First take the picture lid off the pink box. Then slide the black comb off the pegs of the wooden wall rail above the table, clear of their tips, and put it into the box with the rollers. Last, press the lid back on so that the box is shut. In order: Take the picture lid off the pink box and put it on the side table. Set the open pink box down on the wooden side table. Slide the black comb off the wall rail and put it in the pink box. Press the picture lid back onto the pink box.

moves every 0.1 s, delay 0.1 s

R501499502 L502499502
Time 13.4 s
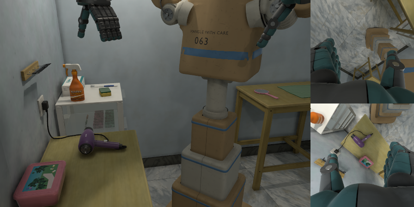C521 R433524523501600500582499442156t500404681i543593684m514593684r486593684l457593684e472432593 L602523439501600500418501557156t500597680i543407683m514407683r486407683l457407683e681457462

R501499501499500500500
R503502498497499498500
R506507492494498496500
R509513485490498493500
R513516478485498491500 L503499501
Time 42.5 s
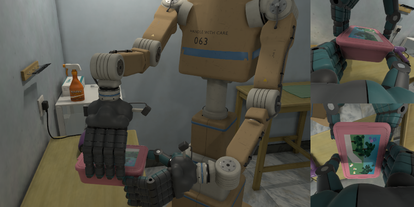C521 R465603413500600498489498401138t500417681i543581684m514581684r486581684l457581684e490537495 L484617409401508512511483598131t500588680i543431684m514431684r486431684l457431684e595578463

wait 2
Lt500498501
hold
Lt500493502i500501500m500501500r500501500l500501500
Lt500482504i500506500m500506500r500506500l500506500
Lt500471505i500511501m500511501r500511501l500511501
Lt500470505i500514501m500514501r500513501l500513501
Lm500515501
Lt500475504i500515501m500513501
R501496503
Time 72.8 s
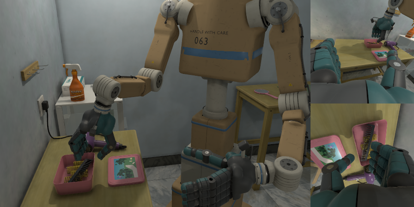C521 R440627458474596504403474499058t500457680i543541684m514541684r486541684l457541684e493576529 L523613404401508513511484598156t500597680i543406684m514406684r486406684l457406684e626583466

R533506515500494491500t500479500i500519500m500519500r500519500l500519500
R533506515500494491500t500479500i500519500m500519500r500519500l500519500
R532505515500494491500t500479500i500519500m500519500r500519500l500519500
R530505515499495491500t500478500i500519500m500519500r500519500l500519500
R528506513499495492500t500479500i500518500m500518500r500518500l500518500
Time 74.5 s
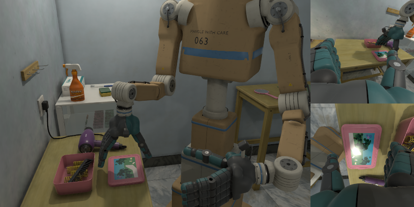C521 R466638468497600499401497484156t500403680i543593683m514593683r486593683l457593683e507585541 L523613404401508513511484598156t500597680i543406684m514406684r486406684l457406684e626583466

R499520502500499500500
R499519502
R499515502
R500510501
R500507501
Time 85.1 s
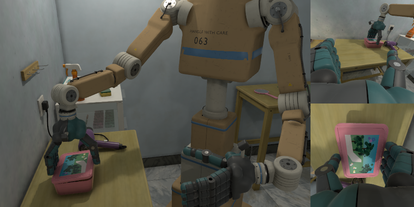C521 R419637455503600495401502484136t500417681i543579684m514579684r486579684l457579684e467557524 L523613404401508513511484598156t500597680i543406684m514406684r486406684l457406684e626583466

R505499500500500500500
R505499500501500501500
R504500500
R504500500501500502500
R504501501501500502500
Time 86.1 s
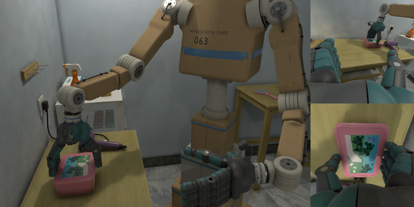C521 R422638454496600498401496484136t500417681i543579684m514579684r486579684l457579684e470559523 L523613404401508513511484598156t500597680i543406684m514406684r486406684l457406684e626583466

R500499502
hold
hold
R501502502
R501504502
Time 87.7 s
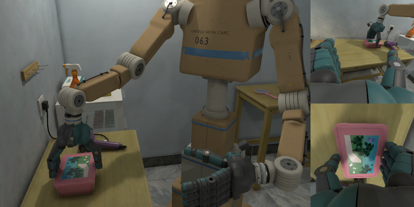C521 R421639453496600499401495484136t500416680i543578684m514578684r486578684l457578684e470557521 L523614404401508513511484598156t500597680i543406684m514406684r486406684l457406684e625583465

R502500504t500507502i500497501m500497501r500497501l500497501
R502499504t500499500i500501500m500501500r500501500l500501500
R502498504t500498500i500501500m500501500r500501500l500501500
Rt500498500i500501500m500501500r500501500l500501500
Rt500498500i500502500m500502500r500502500l500502500
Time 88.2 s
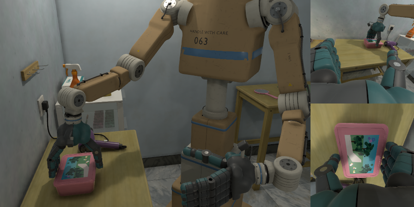C521 R422639453496600499401496484141t500413680i543580684m514580684r486580684l457580684e470559522 L523613404401508513511484598156t500597680i543406684m514406684r486406684l457406684e626583466

R502496503t500495500i500507500m500507500r500507500l500507500
R502487503t500493501i500512500m500512500r500512500l500510500
R504478504499498501500t500495501l500506501
R513483510498493504500l500505500
R523496517498487507500t500496500l500503500
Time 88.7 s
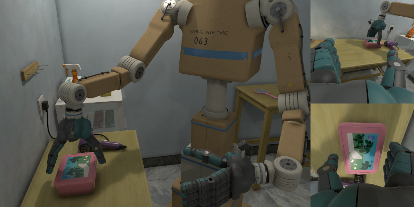C521 R424633455494600497402493479156t500407681i543592683m514592683r486592683l457592683e473564528 L523613404401508513511484598156t500597680i543406684m514406684r486406684l457406684e626583466

R527505520498484508500l500501500
R527509518498484508500
R525512517498484508500
R521514515498485507500
R516513512498489505500
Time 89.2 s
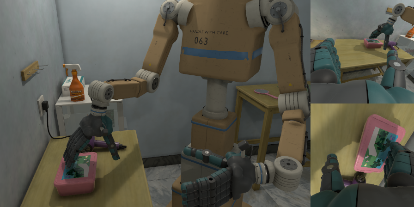C521 R437638464481597488415477453156t500403680i543593683m514593683r486593683l457593683e490582544 L523613404401508513511484598156t500597680i543406684m514406684r486406684l457406684e626583466

R511510509499493504500
R506509505500496502500
R501509502
R493505497
R486501493
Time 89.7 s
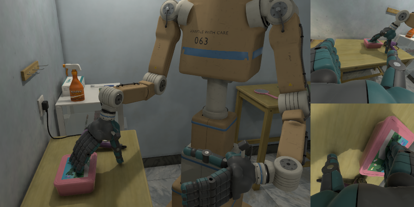C521 R439642465478596485420473447156t500403680i543593683m514593683r486593683l457593683e495584546 L523613404401508513511484598156t500597680i543406684m514406684r486406684l457406684e626583466

R480501490
R476500489
R474500488
R474500488
R475499488
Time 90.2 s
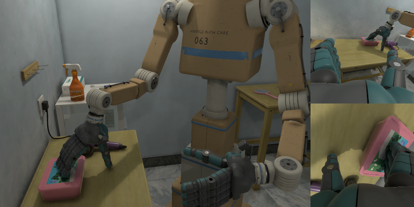C521 R426643459478596485420473447156t500403680i543593683m514593683r486593683l457593683e484577539 L523613404401508512511484598156t500597680i543406684m514406684r486406684l457406684e626583466

R477499489
R480499491
R485499493
R487499495
R489499496
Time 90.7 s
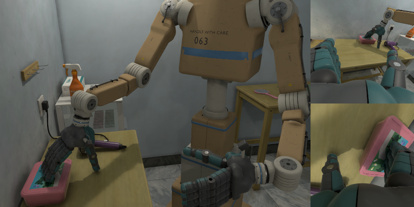C521 R416643453478596486419473447156t500403680i543593683m514593683r486593683l457593683e476569532 L523613404401508512511484598156t500597680i543406684m514406684r486406684l457406684e626583466

R493499498i500500501m500500501r500500501l500500501
hold
hold
hold
Ri500498500m500498500r500498500l500498500
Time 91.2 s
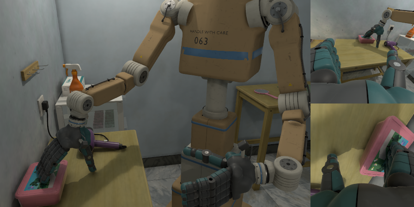C521 R414643452478596485419473447156t500403680i543594684m514594684r486594684l457594684e474567531 L523613404401508513511484598156t500597680i543406684m514406684r486406684l457406684e626583466

R501494501
R502484501
R502473502499500500500
R504465505498500501500i500501500m500501500r500501500l500501500
R507462509496500503500
R510461512494500505500
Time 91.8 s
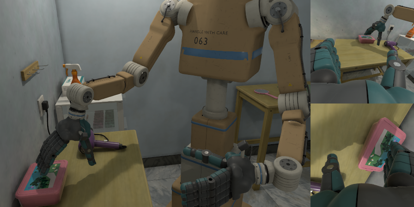C521 R415631453477596483420471448156t500403680i543593684m514593684r486593684l457593684e475571536 L523613404401508513511484598156t500597680i543406684m514406684r486406684l457406684e626583466

R514461517492500507500
R516459520490500509500
R517459521489500510500
R517460520489500509500
R515467517491500507500
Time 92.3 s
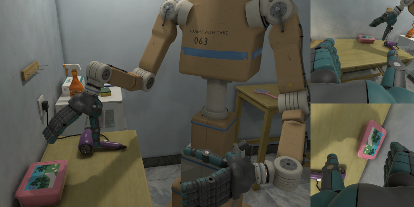C521 R422610462462586467426450455156t500403680i543593684m514593684r486593684l457593684e485583554 L523613404401508513511484598156t500597680i543406684m514406684r486406684l457406684e626583466

R510476512494500505500
R506485507496500503500
hold
hold
hold
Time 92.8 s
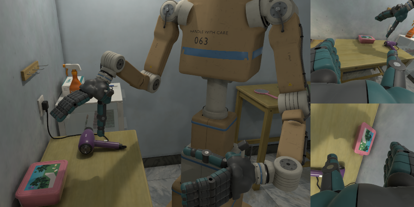C521 R426601466456580459430441460156t500403680i543593684m514593684r486593684l457593684e488585558 L523613404401508513511484598156t500597680i543406684m514406684r486406684l457406684e626583465

hold
hold
R500498501
R499498501
hold
hold
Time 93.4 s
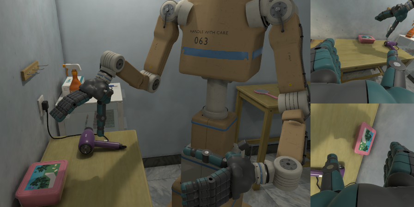C521 R426601466456580460430441459156t500403680i543593684m514593684r486593684l457593684e488585558 L523613404401508513511484598156t500597680i543406684m514406684r486406684l457406684e626583466

hold
hold
hold
hold
hold
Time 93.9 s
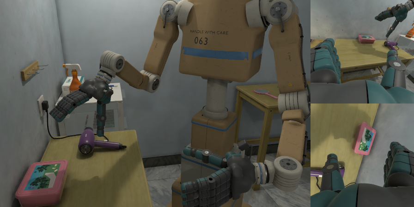C521 R426601466456580460430441459156t500403680i543593684m514593684r486593684l457593684e488585558 L523613404401508513511484598156t500597680i543406684m514406684r486406684l457406684e626583466

hold
hold
hold
hold
hold
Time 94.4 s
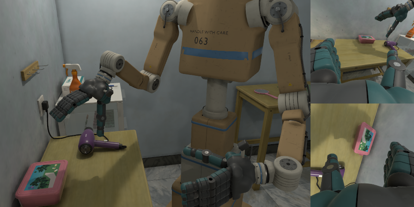C521 R426601466456580460430441459156t500403680i543593684m514593684r486593684l457593684e488585558 L523613404401508513511484598156t500597680i543406684m514406684r486406684l457406684e626583466

done
